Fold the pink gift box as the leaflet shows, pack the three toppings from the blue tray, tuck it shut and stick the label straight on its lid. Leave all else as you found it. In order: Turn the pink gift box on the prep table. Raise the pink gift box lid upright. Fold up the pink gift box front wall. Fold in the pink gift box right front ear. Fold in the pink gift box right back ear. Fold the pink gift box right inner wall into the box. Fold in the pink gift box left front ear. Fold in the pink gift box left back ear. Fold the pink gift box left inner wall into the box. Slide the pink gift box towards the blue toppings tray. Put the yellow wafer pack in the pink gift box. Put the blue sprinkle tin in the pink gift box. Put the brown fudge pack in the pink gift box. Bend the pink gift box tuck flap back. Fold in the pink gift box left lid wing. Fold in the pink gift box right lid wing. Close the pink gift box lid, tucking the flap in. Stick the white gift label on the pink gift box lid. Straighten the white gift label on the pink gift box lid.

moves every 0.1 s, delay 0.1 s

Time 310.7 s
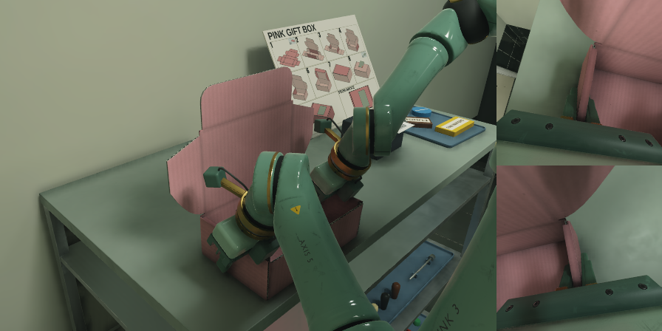C527 R531613430466588535572500569009e596527451 L493613389465587536572500569009e534585303

R500498501 L499498500
R500496501 L499496500
R501495501 L500495499
hold
hold
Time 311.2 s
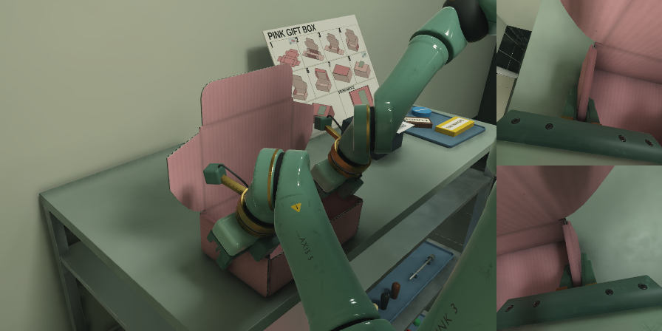C527 R531612430466587535572500570009e597526451 L493612389465586536572500569009e534585304

L499499499
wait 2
B500494500
B500484500
R502500502 B500473500
B500463500
B500456500
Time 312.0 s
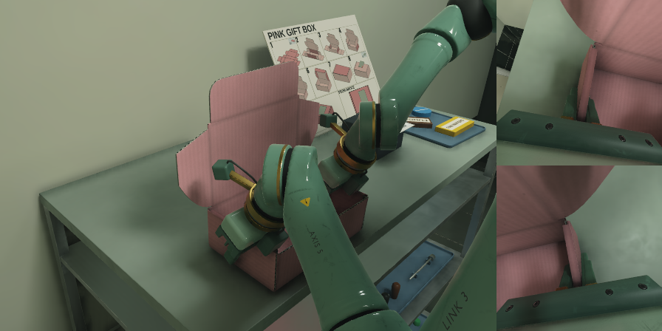C527 R535612435466587535572500570009e602526456 L497612393465586536572500569009e539585308

B500450500
B500446500
B500446500
B500449500
B500454500
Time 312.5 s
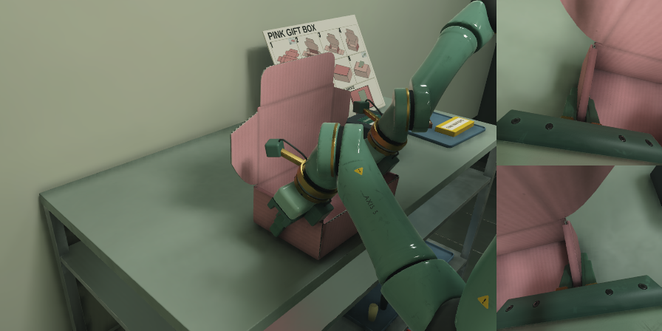C527 R555612454466587535572500570009e621526474 L517612413465586536572500569009e558585327

B500461500
B500469500
B500480500
hold
hold
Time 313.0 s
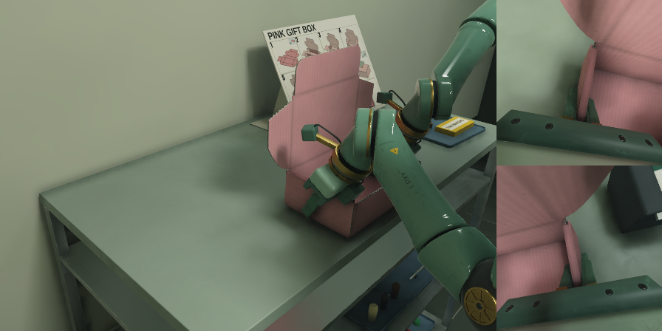C527 R569612467466587535572500570009e635526488 L531612426465586536572500569009e572585340

hold
hold
hold
hold
hold
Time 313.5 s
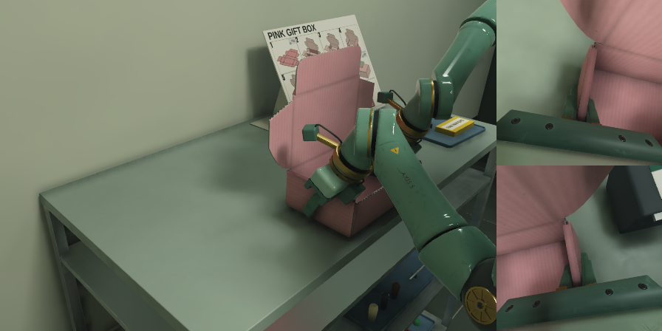C527 R569612467466587535572500570009e635526488 L531612426465586536572500569009e572585340

hold
hold
R500501500500500500500 L500501500500500500500
R500502500 L500503499
R500503500 L500504499
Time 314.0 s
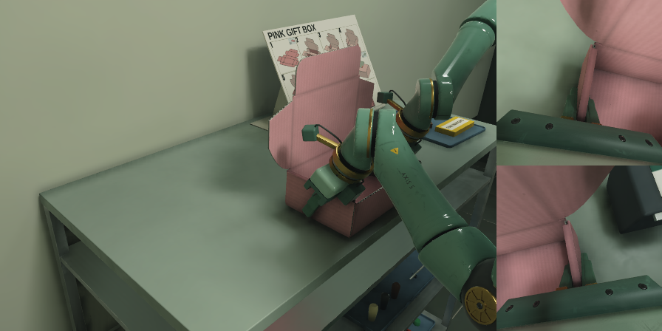C527 R569612467466587535572500570009e635526488 L530612426465586536572500569009e572585340

R500503500500500500517 L501503499500500500517
L501502500
hold
hold
L500501500
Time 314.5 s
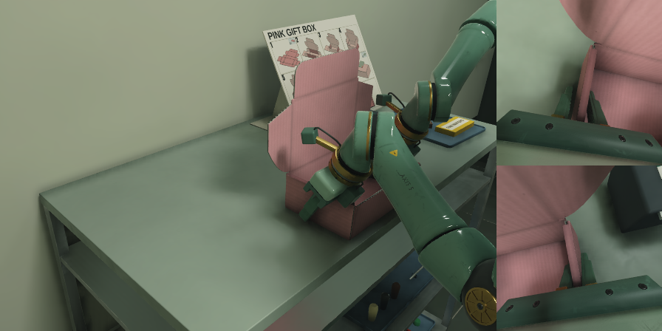C527 R569613467466588535572500570009e634527487 L530613426465587536572500570026e572585340

R500500500
hold
hold
R500501500500500501504 L500501500501500501504
R501500500
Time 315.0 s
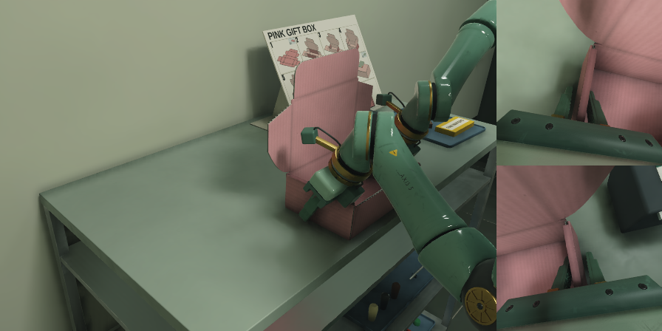C527 R569613467466587535572500570030e634527487 L530613426465587536572500570026e572585340

R501499500 L501500500
R501499500501500500500
R500499500
hold
L501500500500500500500
hold
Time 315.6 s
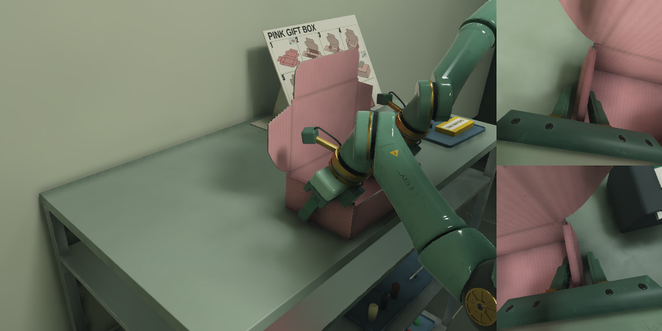C527 R569613467466587535572500570030e635527488 L530613426465587536572500570030e572585340

hold
R501490499 L501492500
R503479497500500500505 L502482499
R506471495501500500500 L503471497500501500500
R510466495501498500507e504475507 L503464495501502500500
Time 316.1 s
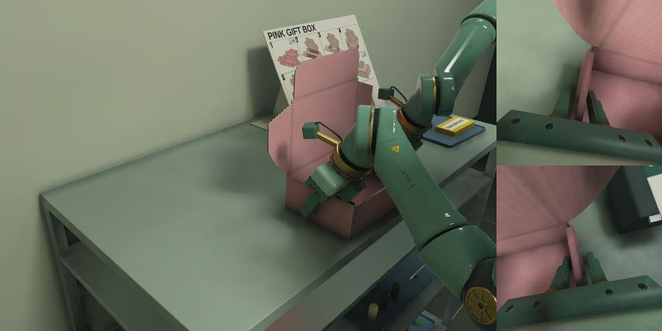C527 R569608467466587535572500570035e635524489 L531609425465587536572500569030e573585341

R515462495501493498500 L501459493502507500500
R521461497500487495507 L500456491503512500500
R522470503500485493500 L497459492503514500500e489497507
R520480510500484493507 L495466494503515500500
R519487516500484493500 L493471495504515500500
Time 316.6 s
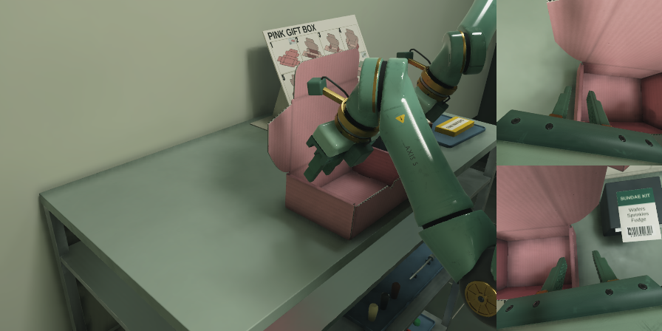C527 R578590465465589530559496580049e643509495 L531588422472585545582497557030e573585346

R520491519499484493505 L493474496504515499500
R521493520499484494500 L493476496503515499500
R523494521500484494505 L494478496503515500500
R525495523500484494500 L494480497504516500500e476492498
R525496524500484494504 L493480498504516499504
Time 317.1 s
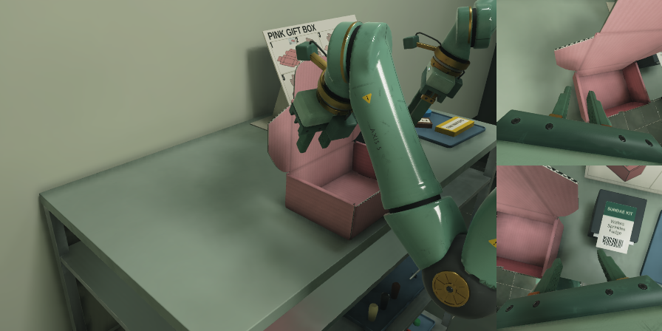C527 R589585475468593519531491595066e662503500 L528574419487582556595494531030e561582346

R526497525500484493500 L493480499504515499500e470486491
R526498526500484493503 L493481500504515499500e469483487
R526500526500484494500 L494482500504515499500
R527501528500484494500 L495482501504515499500
R528502530500484493500 L497481503504515500500
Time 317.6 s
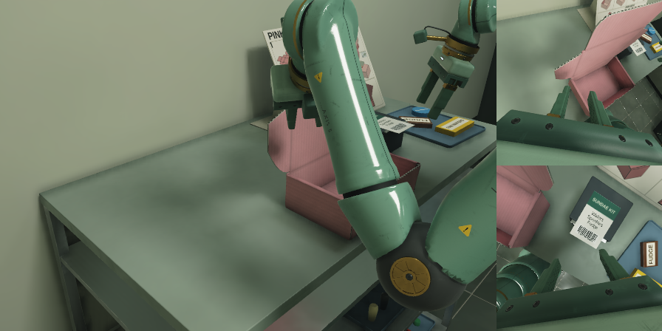C527 R603583489474596510500490599073e681501501 L524564419506577563600491502034e546574342

R529502531501484493505 L497479504504515500503
R529502533501484494500 L496479505504515499500e481484507
R529501535500484494500 L495479505504516499496
R529503535500484493500 L495479506504516500500
R529504534500484493500 L493479506504515500500
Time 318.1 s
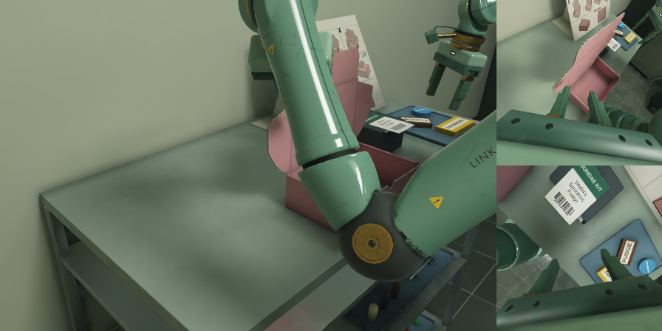C527 R619584507483599504469491595078e695503499 L522553421525572564596491472033e535565344

R529505533500484493500e507501498 L493480506504515499500
R528505533501484494505 L493482506504515499500
R528507532501486495500 L493485508504515500500e485480509
R528512529500489495497 L492488510504514500500e485479508
R525520528500491496500 L493491513504514499500e487479510
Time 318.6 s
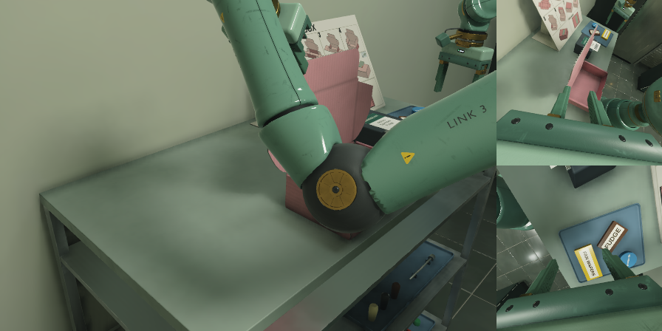C527 R634587525494600500443497582083e699505498 L518543425544568559583493445033e526554349

R520525525501493497500 L495493515504513499500
R515524519501495498500 L497496515503510500500
R511518514501496499500 L499497513502507501500
R505510507 L500498507
R502503502
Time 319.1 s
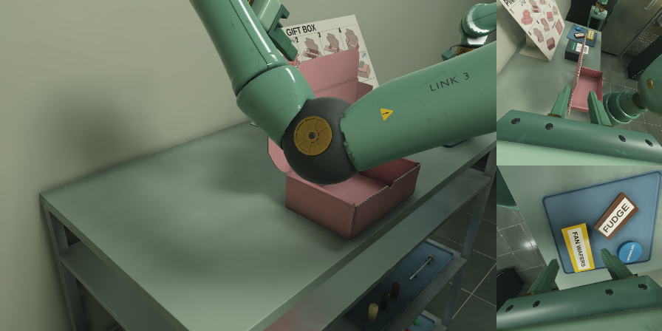C527 R645600537499600499432500574080e696511499 L516540433557564551569496428033e521545358

hold
L500500499
R500501500500500500496
R500507499
R501515497500500500496
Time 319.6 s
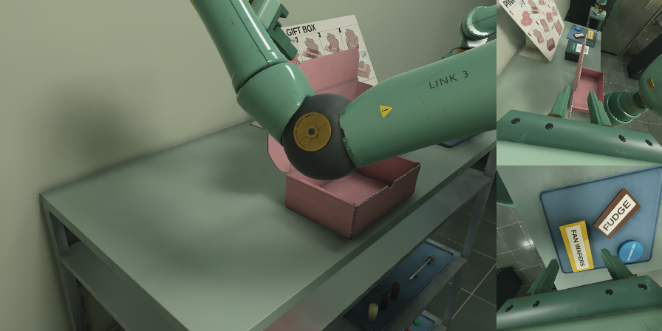C527 R645600537499600500432500574076e696511499 L515540433557564552569497428033e522545358

R502521498e492506502
R501524499500500500497
R500522499
R500519499
R500510500
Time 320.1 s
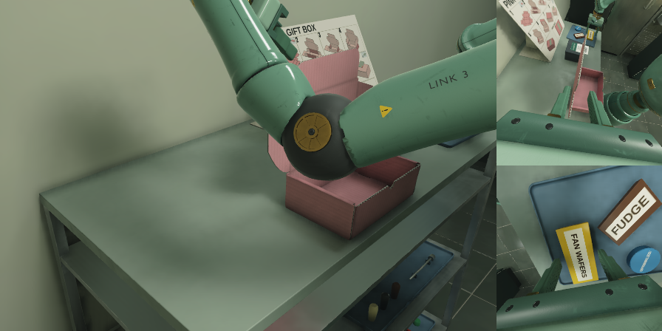C527 R645611537500600499432500574069e692515499 L515540433557564552569497428033e522545358

hold
hold
R500500499501500500496
hold
R501499500500500500496
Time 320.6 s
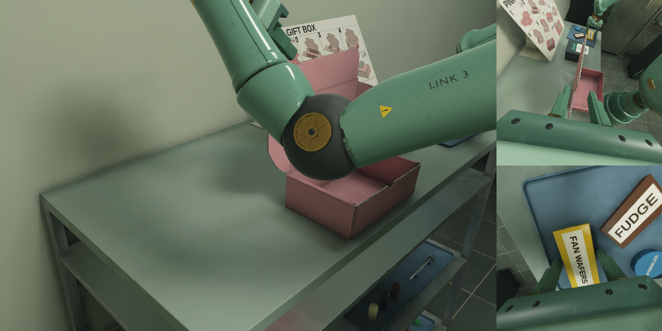C527 R645614537499600500432500574065e691517499 L515540433557564552569497428033e522545358

R501499500
R500499500500500500496
R500500499
R500500499500500500496
hold
